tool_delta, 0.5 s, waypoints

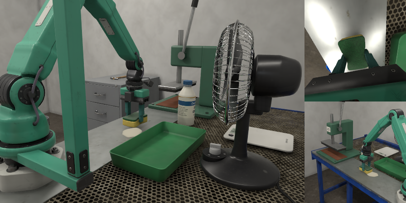R -68 292 892, 0 100 0, 85 0 -52, 52. Camera 1035, 0 24 97, 100 -1 0

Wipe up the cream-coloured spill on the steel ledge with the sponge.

R487501519500500500498
